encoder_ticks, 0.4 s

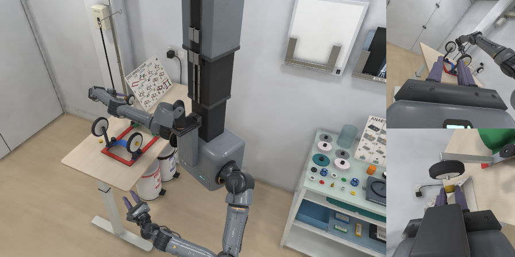R joints 106 63 104 40 23 91 21, -27 -854 1079, -86 26 -43, 48 15 -87, 22. L joints 43 30 -64 109 -20 23 -97, 391 -135 1068, -11 -98 14, -86 17 49, 36. Torso joints 386. Base. Camera 707 694 2228, -50 -56 -66, -74 67 -1
3256,2761,3233,2507,2311,3087,2287,22,2536,2391,1323,3290,1817,2308,939,36,386,0,0,2048

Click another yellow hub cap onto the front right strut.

3258,2750,3226,2529,2315,3075,2292,0,2536,2391,1323,3290,1817,2308,939,36,386,0,0,2048
